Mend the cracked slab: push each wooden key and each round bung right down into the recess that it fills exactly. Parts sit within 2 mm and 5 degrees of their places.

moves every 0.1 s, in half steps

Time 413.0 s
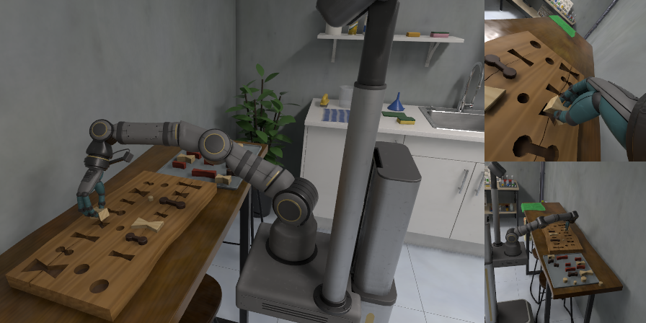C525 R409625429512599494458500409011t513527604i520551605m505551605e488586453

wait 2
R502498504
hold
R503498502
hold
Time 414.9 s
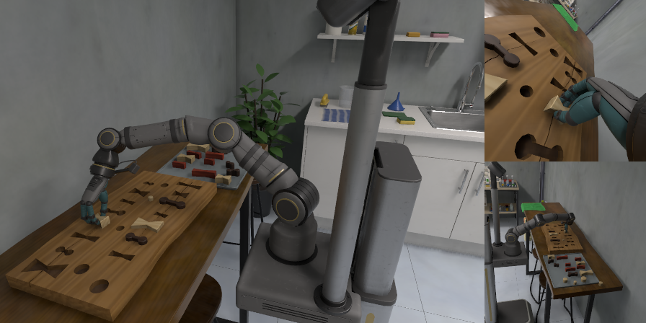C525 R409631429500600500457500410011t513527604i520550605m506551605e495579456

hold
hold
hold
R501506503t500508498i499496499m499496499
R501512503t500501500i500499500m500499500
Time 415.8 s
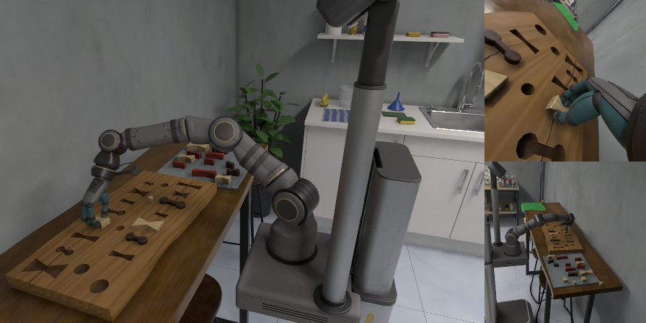C525 R409632429499600500457500410016t513524605i519553605m506553605e495579457

R493472481t500494500i500507500m500507500
R488486469m500506500
R489504472
R493514481
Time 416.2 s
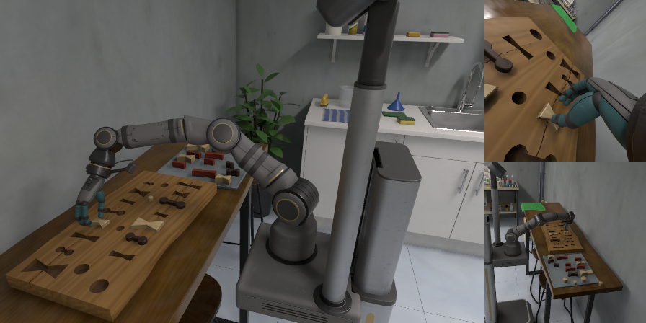C525 R408629425500600500457500410027t512519605i519559605m506559605e493579454

R497512493
hold
R500508500
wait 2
R504486509500504500500t501498500i501503500m499503500
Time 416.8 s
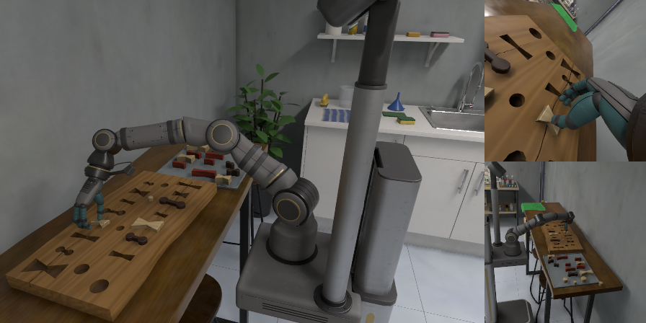C525 R407630424500600500457500410029t512518605i519560605m506560605e493580454

R512468522500508500500t501492500i501508500m499508500
R534460554500520500500t502489500i500509500m500509500
R555466586500530500500t500492500i500507500m500507500
R572480611498540499500t500497500
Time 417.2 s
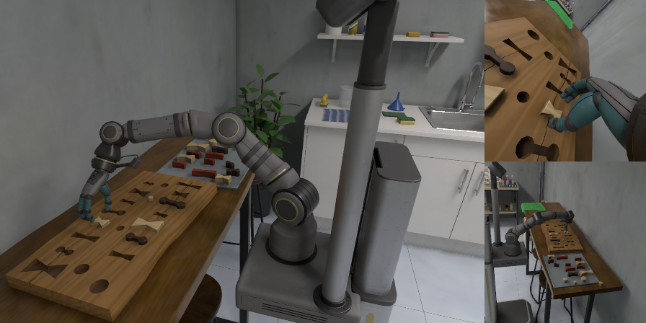C525 R411625431500600500449500414046t513510605i520568605m505568605e499574457

R579488622498544499500
R579496627500544500500e601444523
R579498627500544500500
R579502627501544498500
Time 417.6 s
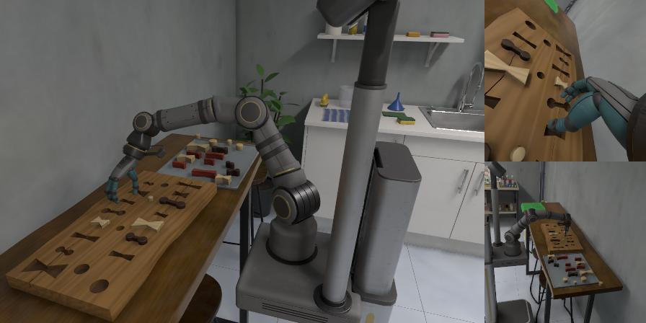C525 R423624450499600500430499429047t513509605i520569605m505569605e515564461

R579502627501544498500
R577504626501544498500
R578502624499544497500
R578502624498544499500
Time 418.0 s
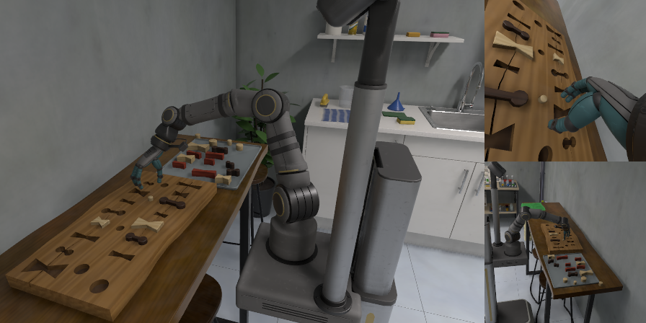C525 R436624470499600500415499448047t513509605i520569605m505569605e527559460

R581502623500544500500
R581502623500546500500
R581502623501546498500
R578502624501546498500
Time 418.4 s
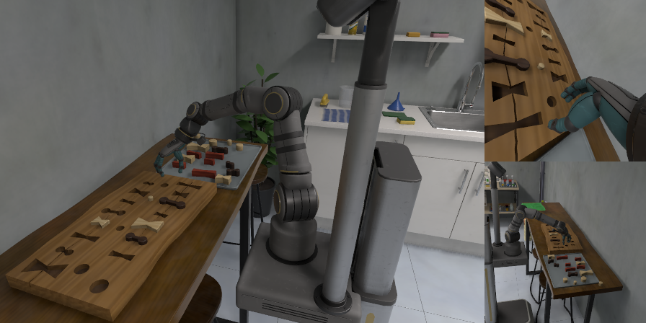C525 R448624490499600500404499470047t513509605i520569605m505569605e533556457

R577502626501544498500
R577500626501544498500
R579498627500544500500
R579498627500544500500
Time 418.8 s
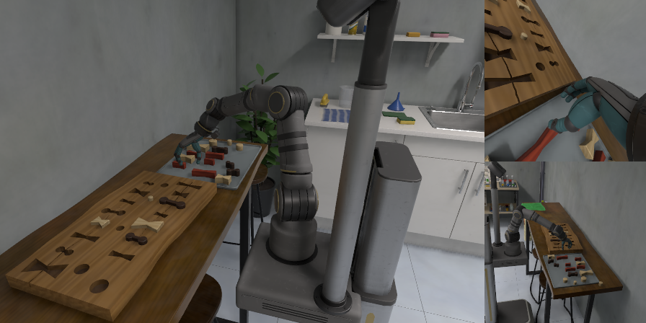C525 R459625507500600500400500491047t513509605i520569605m505569605e537557459

R579498627500546500500
R579496627501546498500
R576494627501546498500
R577496626501544498500
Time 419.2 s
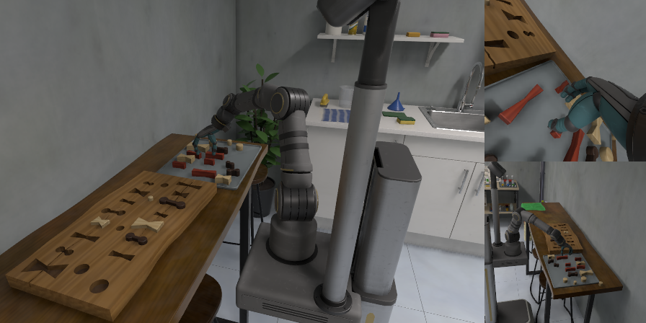C525 R473624530500600500402500520047t513509605i520569605m505569605e539559464

R577498626500544500500
R578500624500544500500
R578502621502546501500
R578504621503546499500
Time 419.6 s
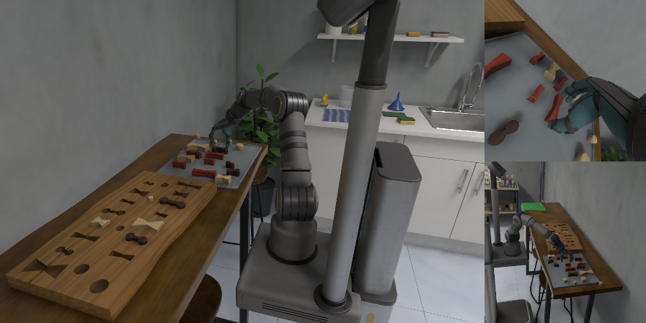C525 R485624550500600499410500543047t513509605i520569605m505569605e540564471

R577506623503546499500
R574514624501544498500
R567524619501542498500
R553538597501534498500
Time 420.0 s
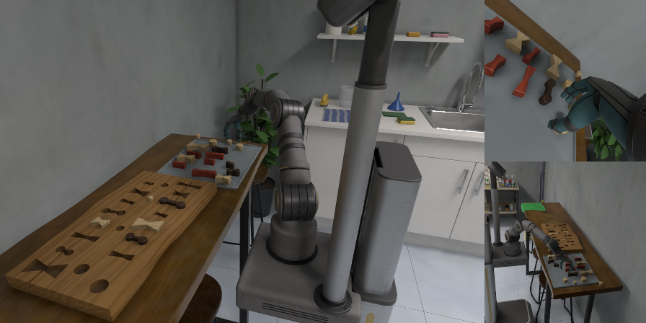C525 R497626570500600499423500563047t513509605i520569605m505569605e539572481

R538546568503524499500
R522538537503514499500
hold
R503508507
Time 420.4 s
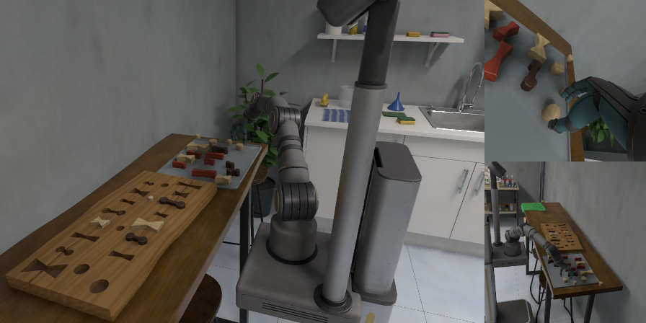C525 R502632578500600500430500571047t513509605i520569605m505569605e539579486

hold
R497500501500500500500
hold
R498500499
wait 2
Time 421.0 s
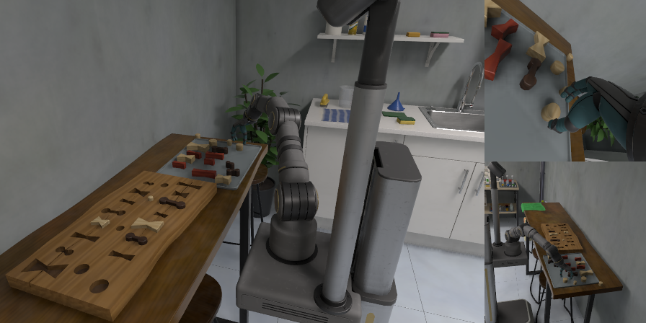C525 R502632579500600500430500572047t513509605i520569605m505569605e539579486

R499520497t500506500i500494500m500494500
R499536494t500512500i500489500m500489500
R499538494t500504500i500499500m500499500
R499528497t500509498i500497499m500497499
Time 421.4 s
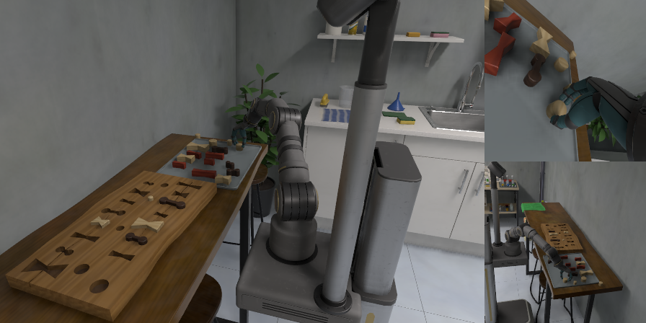C525 R502637578500600500430500572034t513517605i520563606m505563605e539579486

Rt500502500i500496500m500496500
Rt500504500i500495500m500495500
Ri500496500m500496500
Rt500503500i500500499m500500499
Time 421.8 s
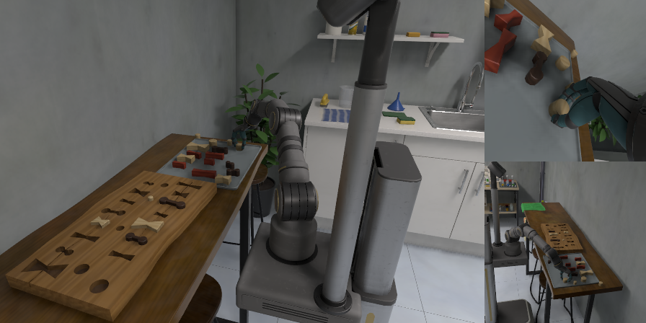C525 R502638578500600500430500572028t513519605i520560605m505560605e539579486

R498500499t501509498i499497499m500497499
Rt501515496i499494499m500495498
R498496499t501515496i499493499m500494498
R498480499t501515496i499491499m500492498
R495458497i499491498
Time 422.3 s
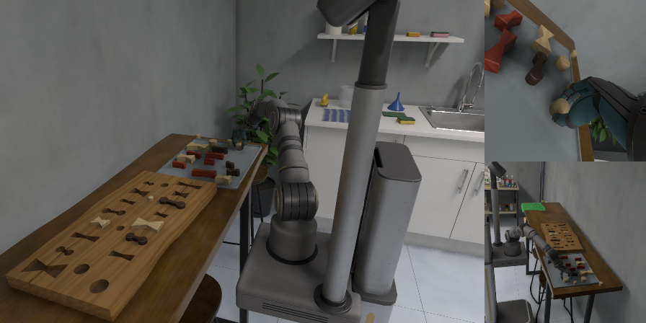C525 R502637578500600500430500572025t513522604i520560605m505560605e539579486

R484428483
R468410464499502502500
R443420436499504502500e491440447
R422444414e486432432
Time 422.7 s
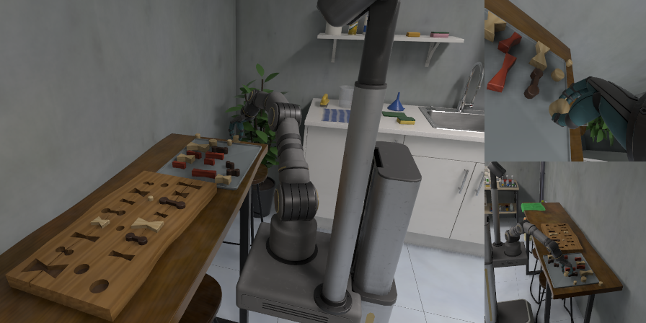C525 R498626574499600500431499572025t513521604i520559605m505559605e538573482

R408470398497504501500e480432426
R400486391497504501500e476438424
R401494387496506502500
R402496385496506502500
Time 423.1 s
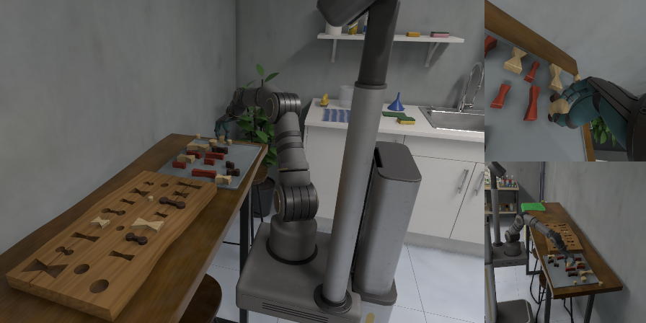C525 R483622557499600499433500574025t513521604i520559605m505559605e535563470

R403498383496506502500
R403498383
R403498383498504503500
R407500381498504503500
